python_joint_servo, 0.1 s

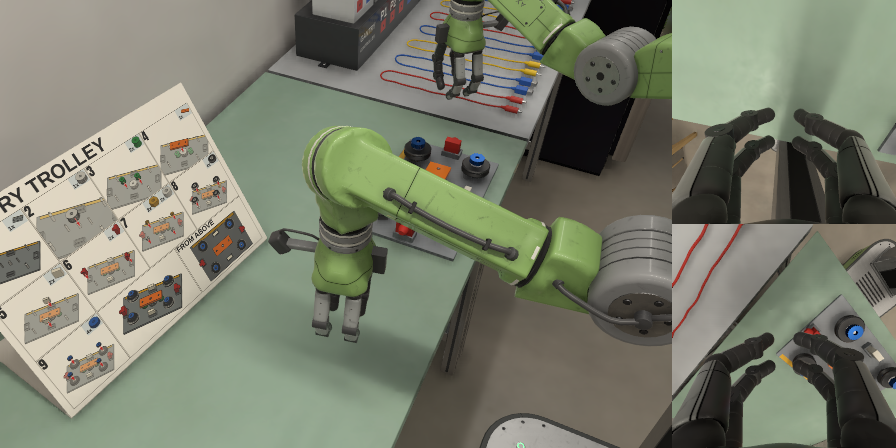R joints 24 -2 55 58 123 144 -37, 493 -380 131, 0 0 -100, -72 70 0, 21, tips 18 -18 147, 18 19 147, -18 18 147, -18 -19 147. L joints 5 -35 88 54 131 134 -132, 444 228 135, 1 -1 -100, 22 -98 1, 20, tips 18 18 147, 18 -18 147, -18 -18 147, -18 18 147. Torso joints 810. Base. Camera 235 685 785, 31 -65 -69, -90 -44 0
right.servo_j([0.418, -0.028, 0.959, 1.008, 2.146, 2.517, -0.644])
right.gripper.move(0.021)
right.move_thumb(0.018, -0.018, 0.147)
right.move_index(0.018, 0.019, 0.147)
right.move_middle(-0.018, 0.018, 0.147)
right.move_ring(-0.018, -0.019, 0.147)
left.servo_j([0.090, -0.615, 1.529, 0.945, 2.278, 2.344, -2.308])
left.gripper.move(0.020)
left.move_thumb(0.018, 0.018, 0.147)
left.move_index(0.018, -0.018, 0.147)
left.move_middle(-0.018, -0.018, 0.147)
left.move_ring(-0.018, 0.018, 0.147)
torso.move(0.810)
base.move(0.000, 0.000, 0.000)

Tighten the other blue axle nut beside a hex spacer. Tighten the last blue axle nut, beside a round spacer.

right.servo_j([0.418, -0.028, 0.959, 1.008, 2.145, 2.517, -0.644])
right.move_index(0.018, 0.019, 0.146)
left.servo_j([0.186, -0.558, 1.528, 0.899, 2.250, 2.371, -2.288])
left.move_thumb(0.018, 0.019, 0.146)
left.move_middle(-0.018, -0.019, 0.147)
